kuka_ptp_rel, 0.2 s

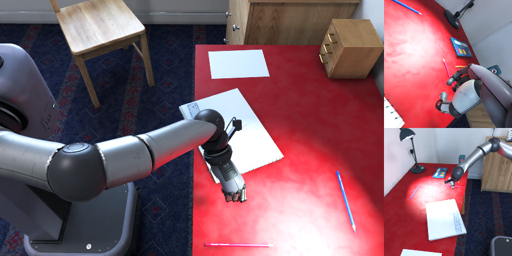R joints 114 26 50 85 79 79 -64, 585 -160 813, 0 0 -100, 53 -85 0, 10, tips 14 24 91, 14 55 92, 5 37 62, -8 34 56. Torso joints 640. Camera 497 -484 1523, -1 59 -81, 100 2 -1

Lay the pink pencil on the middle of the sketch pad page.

PTP_REL {A1 -1.26, A2 0.45, A3 -0.62, A4 -4.39, A5 2.05, A6 1.84, A7 1.89}
GRIP(9.8)
